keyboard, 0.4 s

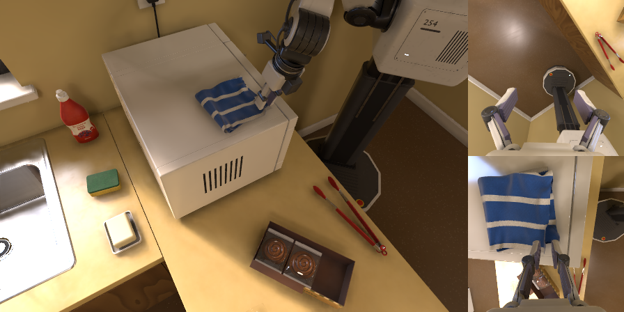R 99 523 512, -22 96 15, 83 10 54, 20. L 768 444 276, 0 100 0, -96 0 27, 96. Camera 844, 3 84 55, 100 -4 0

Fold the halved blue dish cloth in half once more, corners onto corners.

R> a1 f10 s2 e1 L> a1
